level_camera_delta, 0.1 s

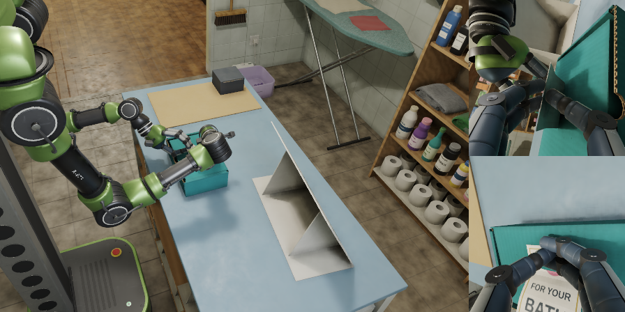R -36 937 1013, -2 87 49, 33 47 -82, 0, tips 0 2 141, 12 0 144, -12 -1 143. L -115 907 985, 95 13 -29, -20 95 -23, 0, tips 0 7 143, 12 -10 146, -12 -9 146. Base. Camera 1025, 4 69 72, 100 -6 0

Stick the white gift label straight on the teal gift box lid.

R500502500500500500501t500520486i500483490m500484491 L500501500500500500513t500510502i500495500m500494500 B500500500
